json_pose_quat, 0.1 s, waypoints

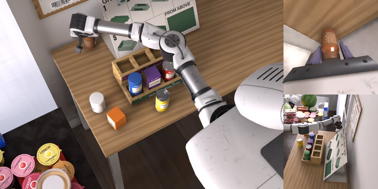R 970 93 882, 36 -25 -90, 56 83 0, 56. Base. Camera 71 437 2067, 39 -27 -88, -57 -82 0
{"arm": {"position": [0.970, 0.093, 0.882], "rotation": [0.216, 0.286, 0.931, -0.067], "gripper": 0.056}, "base": [0.000, 0.000, 0.000]}

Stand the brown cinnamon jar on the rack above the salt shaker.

{"arm": {"position": [0.970, 0.094, 0.882], "rotation": [0.215, 0.289, 0.931, -0.066], "gripper": 0.049}}
